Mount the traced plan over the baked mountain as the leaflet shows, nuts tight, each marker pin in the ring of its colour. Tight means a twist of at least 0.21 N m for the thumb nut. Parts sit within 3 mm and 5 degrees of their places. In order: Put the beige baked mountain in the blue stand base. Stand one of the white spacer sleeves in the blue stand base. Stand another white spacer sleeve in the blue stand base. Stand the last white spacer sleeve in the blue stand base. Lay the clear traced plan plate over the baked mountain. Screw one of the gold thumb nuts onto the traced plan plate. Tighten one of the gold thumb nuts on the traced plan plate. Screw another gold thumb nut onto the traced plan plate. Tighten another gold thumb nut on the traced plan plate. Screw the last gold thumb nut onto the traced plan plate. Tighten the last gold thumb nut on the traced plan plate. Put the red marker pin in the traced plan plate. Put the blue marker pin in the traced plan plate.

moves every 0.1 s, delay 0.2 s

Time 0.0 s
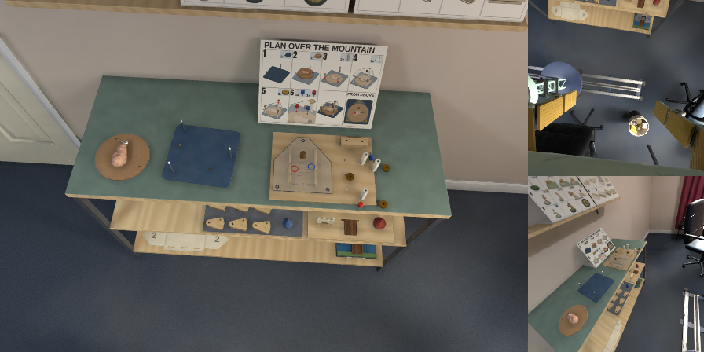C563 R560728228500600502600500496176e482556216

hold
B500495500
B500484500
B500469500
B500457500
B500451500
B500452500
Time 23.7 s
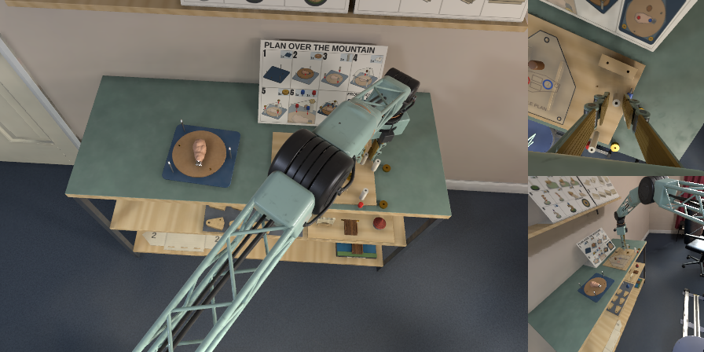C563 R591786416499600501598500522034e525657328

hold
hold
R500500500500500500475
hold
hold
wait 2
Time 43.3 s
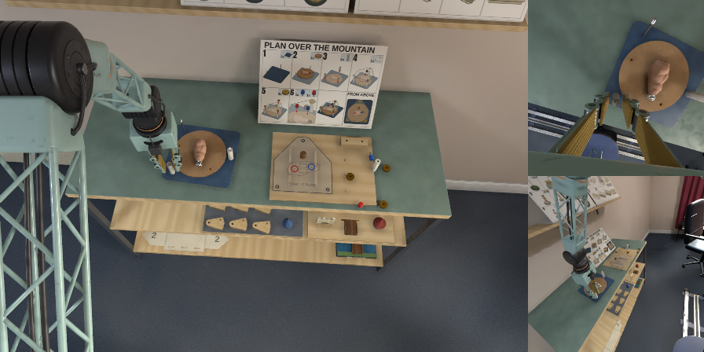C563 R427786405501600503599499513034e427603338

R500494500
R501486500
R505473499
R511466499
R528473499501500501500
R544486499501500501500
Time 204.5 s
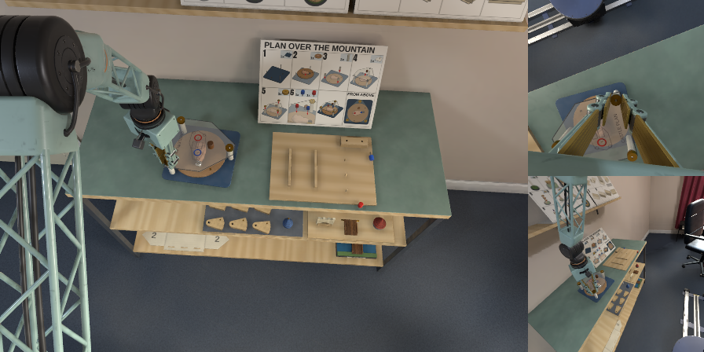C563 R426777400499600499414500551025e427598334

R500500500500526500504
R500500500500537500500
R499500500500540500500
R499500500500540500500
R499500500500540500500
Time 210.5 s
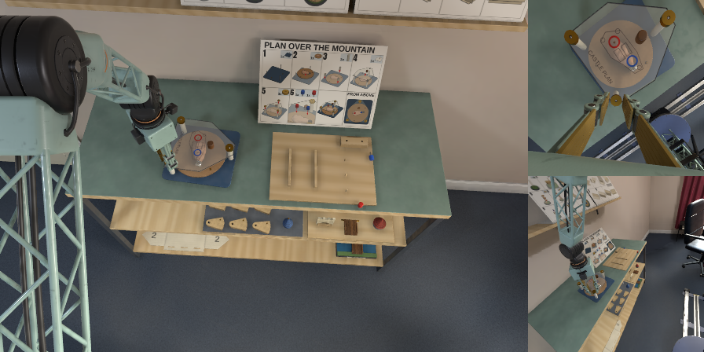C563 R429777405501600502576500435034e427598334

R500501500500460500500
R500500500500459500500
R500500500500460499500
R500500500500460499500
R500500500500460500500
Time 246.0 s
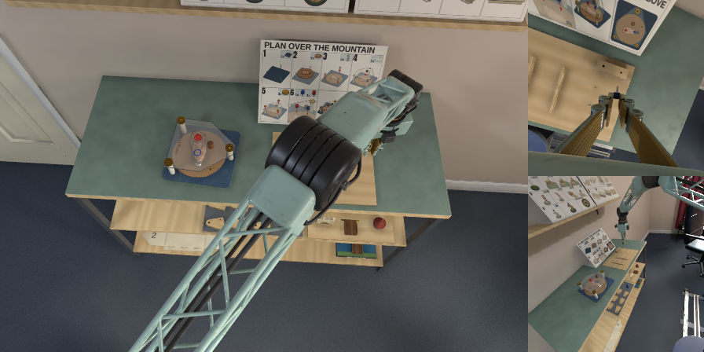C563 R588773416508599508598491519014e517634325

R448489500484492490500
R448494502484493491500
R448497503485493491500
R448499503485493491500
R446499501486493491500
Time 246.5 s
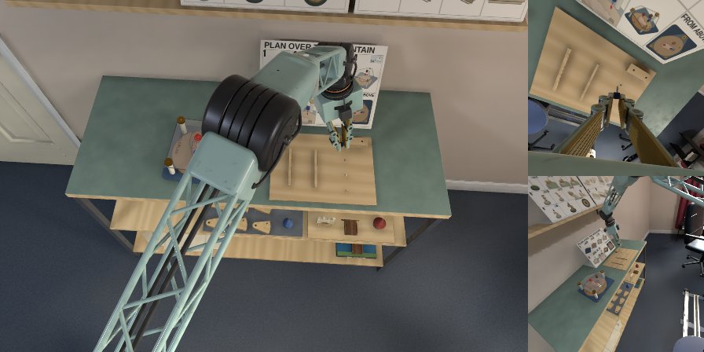C563 R558766416527595484590480538014e492627336

R446500501486493491500
R446501501486493491500
R446502502485493491500
R446502502485493491500
R446501502486493491500
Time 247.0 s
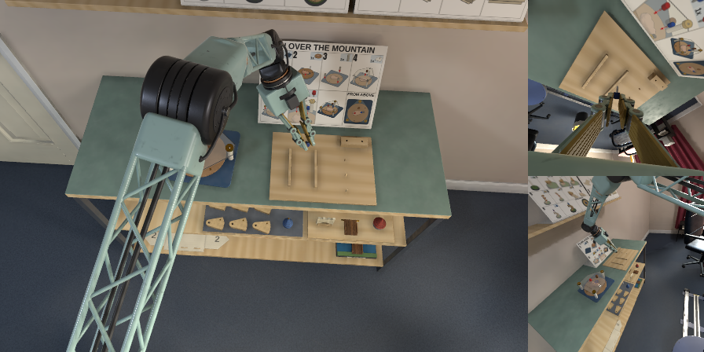C563 R529767416546583469580477556014e466630347

R447499501486493490500
R447500502486493490500
R448501502486493491500
R447501502486493491500
R446500502487493491500
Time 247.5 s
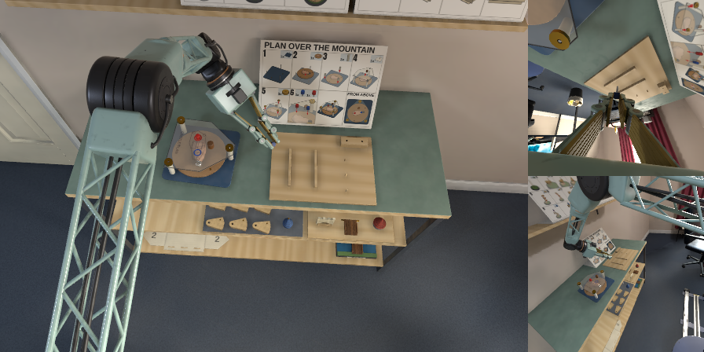C563 R500767416564565459567480572014e440641356

R446500501487493490500
R447501499487492490500
R448502500486492490500
R448503501486493490500
R448506502487493490500
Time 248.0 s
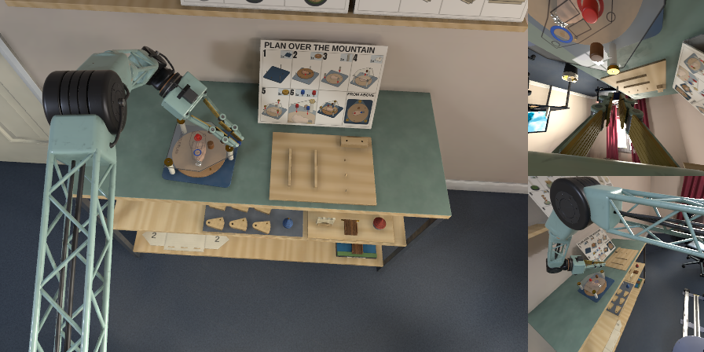C563 R474768416578546457553487584014e414655360

R449508501487493490500
R453511500488493490500
R461514500490494491500
R478513500494497494500
R493510500497499498500
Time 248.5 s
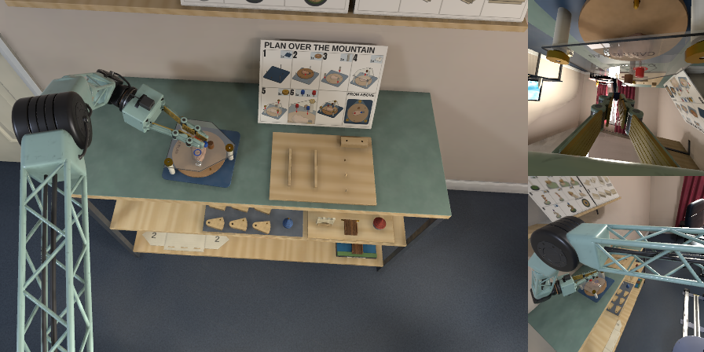C563 R447772416589524461541499591014e391676361

R501507499
R501506500
R500504501
R499503500
hold
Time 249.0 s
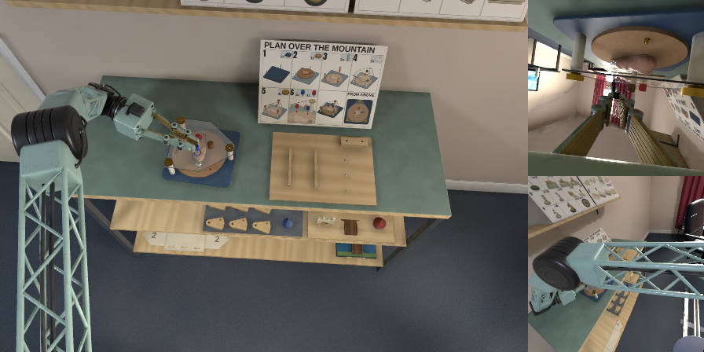C563 R444776416590519461539501592014e390682361

hold
hold
R500501500
R500503500
R499504500499500500500
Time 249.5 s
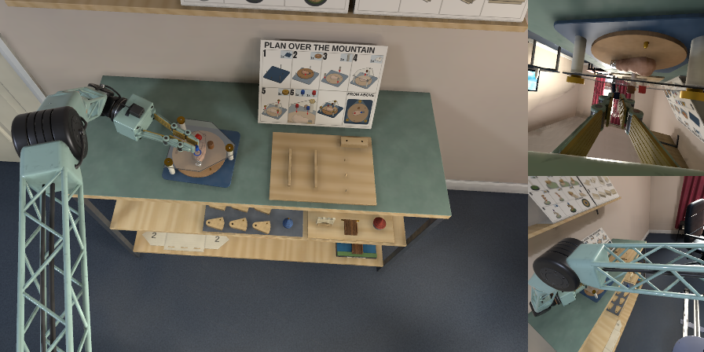C563 R443777416590519461539501592014e390682361

R499505500
R499506500
R500506500
R500506501
R500506500
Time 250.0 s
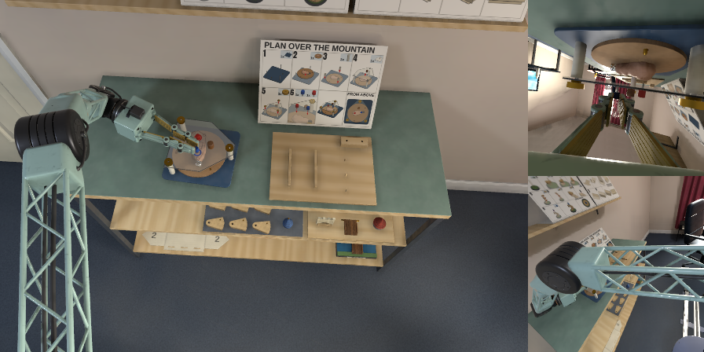C563 R443780416590519461539502592014e389685361

R500505500
R499505500
R499504500
R499503500
hold
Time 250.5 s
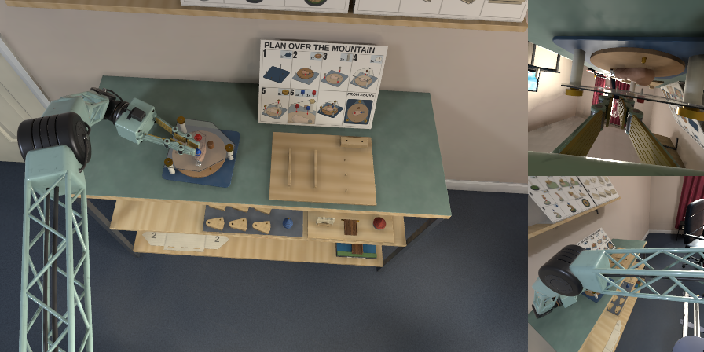C563 R443783416590519461539502592014e389688361

hold
R500500500500500500500
hold
hold
hold
R500500500500500500516
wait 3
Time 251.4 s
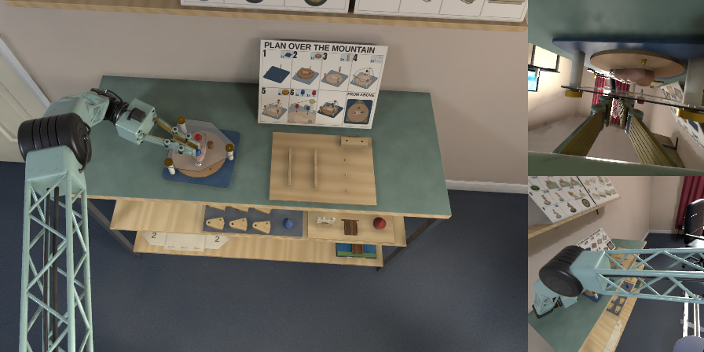C563 R443783416590518461539502592014e389688361

hold
hold
hold
R500495500
R500489500
R499475500500500501500
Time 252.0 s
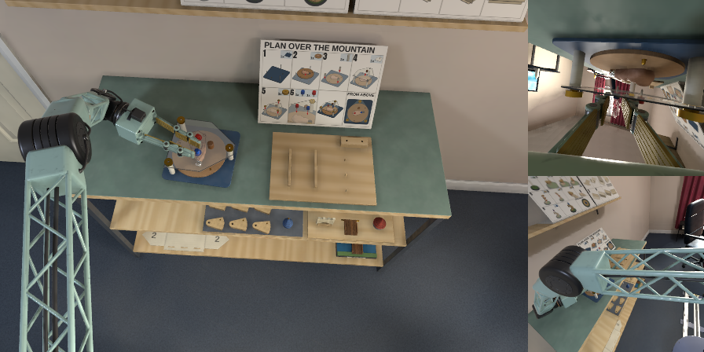C563 R443782416590518461539502592030e389688361

R498462500
R498456499
R499459500
R500468500
R500479500
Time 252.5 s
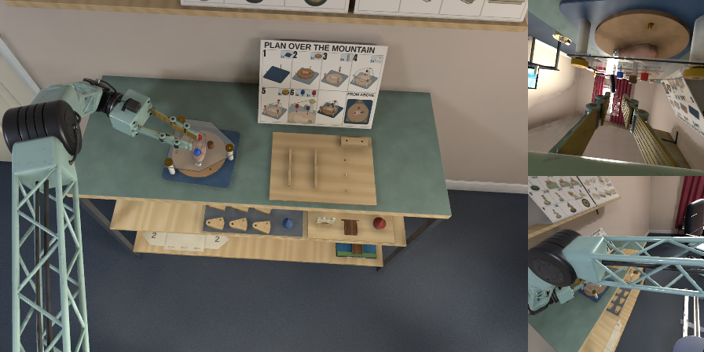C563 R442765416591519462538502593030e389669359

R500491501
hold
hold
hold
hold
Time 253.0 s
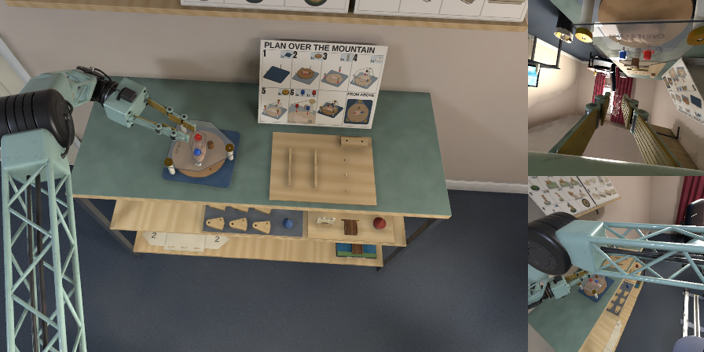C563 R442758416590520461539502592030e390665359

hold
hold
hold
hold
hold
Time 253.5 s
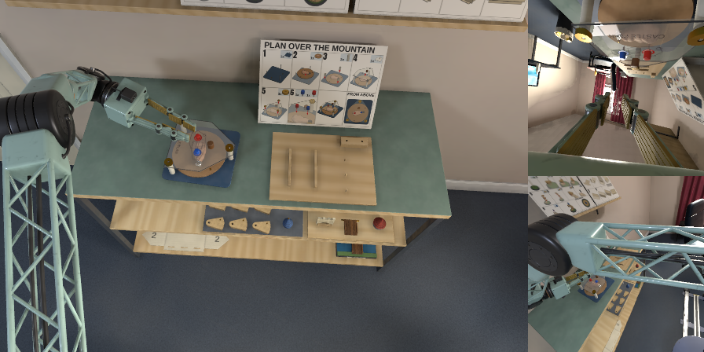C563 R443758416590519461539502592030e390666359

hold
hold
hold
hold
hold
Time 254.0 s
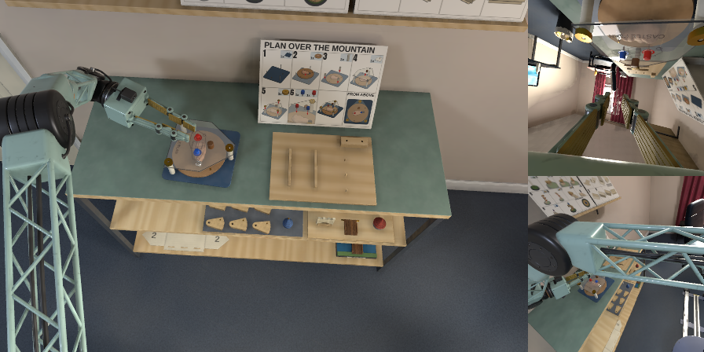C563 R443758416590519461539502592030e390666359

done
